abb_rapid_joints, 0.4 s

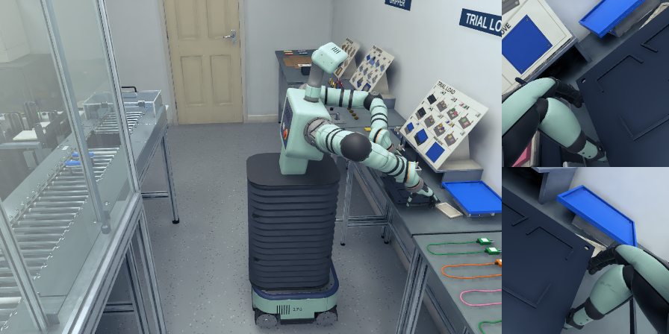R joints 48 111 -65 128 68 -27 73, 422 -376 41, 0 24 -97, 100 -8 -2, 70, tips 8 -2 104, 15 81 105, 4 80 105. L joints 102 10 -86 96 84 -104 151, 423 -158 42, 0 -14 -99, -100 -7 1, 70, tips 8 2 104, 15 -81 105, 3 -80 105. Torso joints 210. Base. Camera -231 -1599 877, 1 88 -47, 100 -3 -3
T_ROB_R: MoveAbsJ [47.6,111.5,-64.7,127.5,68.4,-27.3,72.9], vmax, fine, tool0;
T_ROB_R: g_MoveTo 69.8;
T_ROB_R: Set_thumb [7.6,-1.8,104.3];
T_ROB_R: Set_index [14.8,81.1,104.9];
T_ROB_R: Set_middle [3.7,80.3,105.1];
T_ROB_L: MoveAbsJ [101.5,9.6,-85.7,95.6,83.7,-104.1,151.4], vmax, fine, tool0;
T_ROB_L: g_MoveTo 70.0;
T_ROB_L: Set_thumb [7.6,1.9,104.3];
T_ROB_L: Set_index [14.8,-81.1,105.2];
T_ROB_L: Set_middle [3.3,-80.2,104.9];
Set_torso [209.7];
Set_base [0.0,0.0,0.0];

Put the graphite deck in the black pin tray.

T_ROB_R: MoveAbsJ [54.3,110.6,-57.5,129.3,84.2,-40.3,71.6], vmax, fine, tool0;
T_ROB_R: g_MoveTo 69.5;
T_ROB_R: Set_thumb [20.2,-1.8,104.4];
T_ROB_R: Set_index [18.8,80.1,105.9];
T_ROB_R: Set_middle [3.7,80.5,105.1];
T_ROB_L: MoveAbsJ [105.5,17.6,-81.0,100.2,90.5,-105.5,147.8], vmax, fine, tool0;
T_ROB_L: g_MoveTo 69.3;
T_ROB_L: Set_thumb [20.6,2.5,104.9];
T_ROB_L: Set_index [19.5,-79.6,105.9];
T_ROB_L: Set_middle [3.3,-80.4,104.9];
Set_base [0.0,-0.2,0.0];
